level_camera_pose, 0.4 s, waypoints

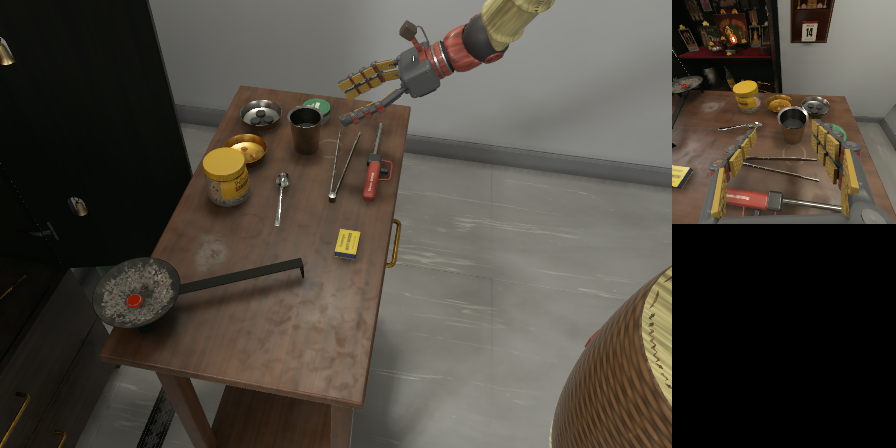R 35 643 879, -85 53 3, 4 0 100, 88. Camera 1689, 1 75 66, 100 -1 0
R509661470415553503504500600088

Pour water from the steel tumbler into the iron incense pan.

R510663473414550512514500599088
